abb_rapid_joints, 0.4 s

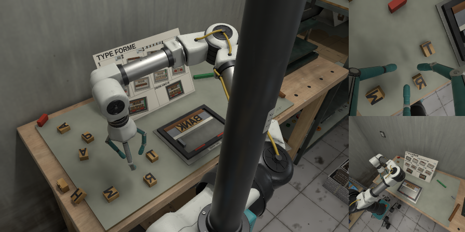R joints 115 34 -107 113 -79 90 45, 416 -100 93, 2 -19 -98, -85 -51 8, 50, tips 0 -31 199, 27 16 200, -27 15 200. Torso joints 323. Base. Camera -117 242 854, 53 -52 -67, -66 -75 5
MoveAbsJ [114.6,33.5,-106.8,113.5,-79.4,89.6,44.9], vmax, fine, tool0;
g_MoveTo 50.2;
Set_thumb [0.0,-31.3,199.3];
Set_index [27.3,16.1,199.6];
Set_middle [-27.5,15.4,199.7];
Set_torso [322.8];
Set_base [0.0,0.0,0.0];

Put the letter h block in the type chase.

MoveAbsJ [113.9,23.9,-107.0,107.0,-78.4,92.2,46.9], vmax, fine, tool0;
Set_thumb [0.0,-31.2,199.3];
Set_index [27.8,15.8,199.8];
Set_middle [-27.6,15.4,199.7];
Set_base [0.0,0.1,0.0];
